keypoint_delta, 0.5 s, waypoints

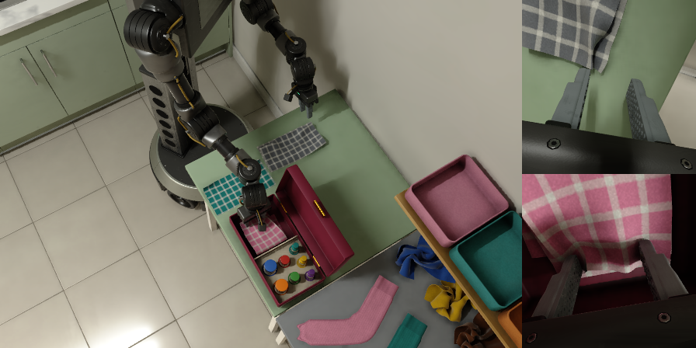R 37 1732 586, 3 100 -4, -86 0 -51, 56. L 232 1691 1009, 16 95 -26, -50 31 81, 36. Base. Camera 1753, 3 91 40, 100 -3 0

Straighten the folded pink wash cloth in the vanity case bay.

R500501500494500496505500503 L500500500 B500500500
